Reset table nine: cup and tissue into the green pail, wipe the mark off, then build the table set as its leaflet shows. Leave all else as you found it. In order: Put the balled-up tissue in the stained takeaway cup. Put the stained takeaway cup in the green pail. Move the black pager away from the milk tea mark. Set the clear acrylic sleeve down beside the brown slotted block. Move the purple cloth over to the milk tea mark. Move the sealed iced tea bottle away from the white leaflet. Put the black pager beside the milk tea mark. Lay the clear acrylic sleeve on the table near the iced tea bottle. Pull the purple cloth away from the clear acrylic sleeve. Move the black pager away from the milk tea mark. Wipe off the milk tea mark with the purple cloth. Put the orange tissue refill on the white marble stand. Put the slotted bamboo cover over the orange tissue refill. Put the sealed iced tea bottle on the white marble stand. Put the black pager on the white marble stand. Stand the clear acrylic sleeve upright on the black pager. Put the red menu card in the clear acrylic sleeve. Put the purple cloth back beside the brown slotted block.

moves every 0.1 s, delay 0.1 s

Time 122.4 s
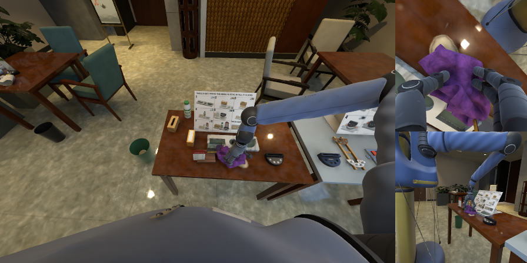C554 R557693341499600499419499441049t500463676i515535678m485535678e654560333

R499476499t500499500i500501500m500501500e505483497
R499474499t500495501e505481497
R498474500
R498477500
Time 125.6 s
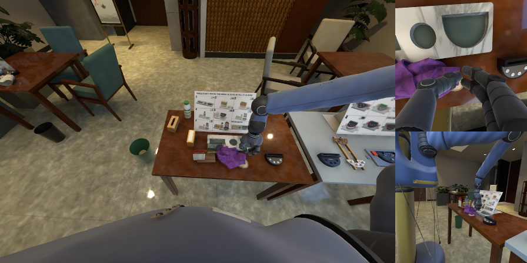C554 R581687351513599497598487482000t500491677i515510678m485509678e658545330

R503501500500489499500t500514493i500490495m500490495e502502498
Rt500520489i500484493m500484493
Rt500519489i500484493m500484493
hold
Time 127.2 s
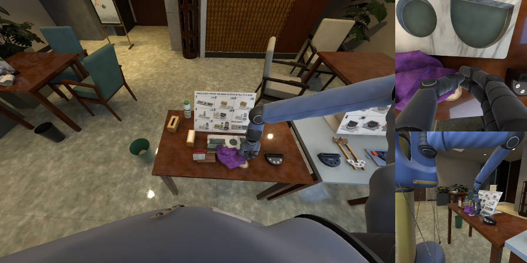C554 R581700349514599500599486497000t500497674i515505676m485505676e657554330

hold
R499493500t500515491i500489494m500489494
R498489500t500503497i500497498m500497498
R498493499t500490501i500507501m500507501
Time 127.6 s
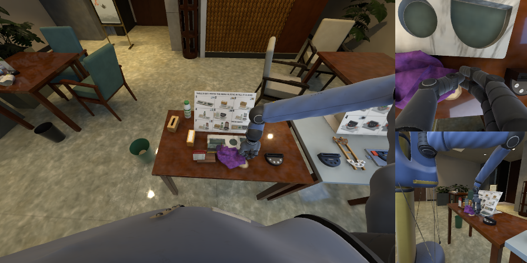C554 R581698349514599500599486497000t500497674i515506676m485506676e657554330

R499501499t500486503i500511502m500511502
R499506499t500488503i500510502m500510502
R499507499e501512497
R499504499t500497500e503510496
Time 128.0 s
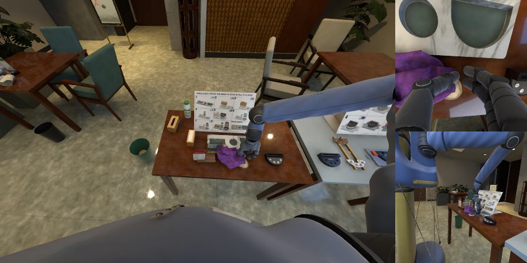C554 R581699349514599500599486497008t500485676i515515678m485515678e657554330

Rt500495501e503507496
R500502499
Rt500494502
R500501499
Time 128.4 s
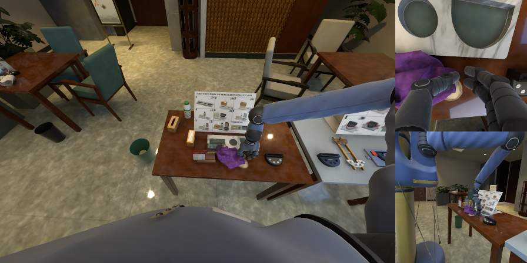C554 R581700349513599500599487497009t500485675i515517678m485516678e658557330

R504501498t500493503
R508501498t500493503
R510502497t500494503
R510503497
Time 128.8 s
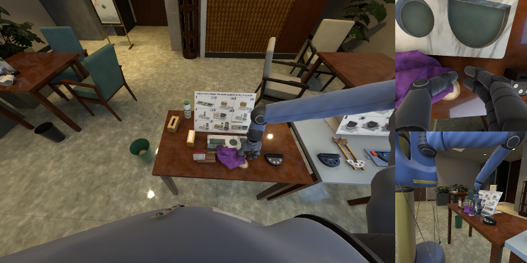C554 R583700349513599500599487497014t500480676i515517678m485517678e660556328

R507503497
Rt500499502
Rt500499501
Rt500500501
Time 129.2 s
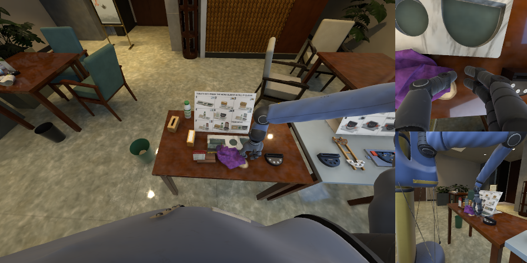C554 R585699349512599500599488497015t500479677i515517678m485517678e662556325

R502504498t500500501
R506503497t500501501
R510502497
R511502496t500501500
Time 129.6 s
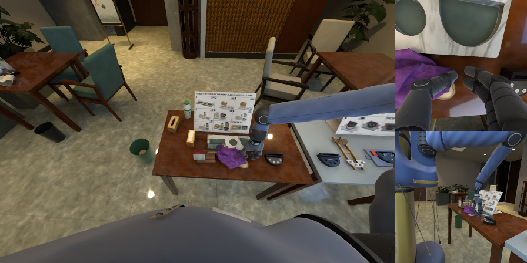C554 R587699348512599500599488497013t500481677i515517678m485517678e663556324

R510502496
R506501497
R502501498
hold
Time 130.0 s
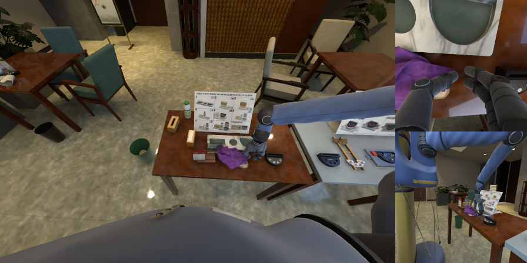C554 R590699348513599500599487497012t500482677i515517678m485517678e665556322

hold
R503501498
R506501497
R507501496t500499500
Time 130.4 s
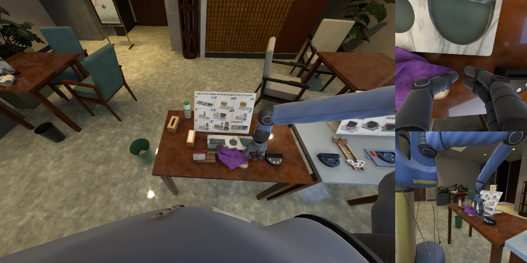C554 R591699347513599500599487497012t500482677i515517678m485517678e666556321

R506501496
R504501497
hold
Rt500500499
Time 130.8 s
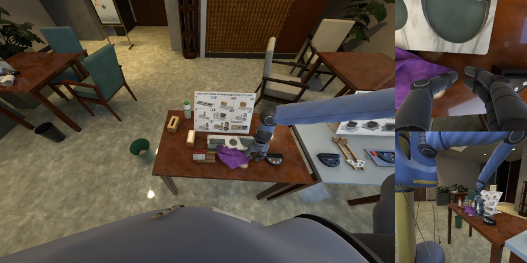C554 R592699347513599500599487497013t500481677i515517678m485517678e667556319

hold
R501501498t500501500
R505500497
R508500495e508505489
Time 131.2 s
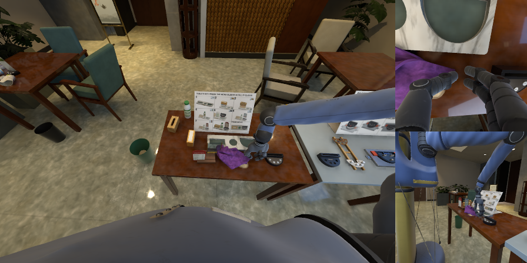C554 R593700347513599500599487497012t500482676i515517678m485517678e667556319

R507500496e507506490
R503500497e503504495
Re501503498
Rt500499501
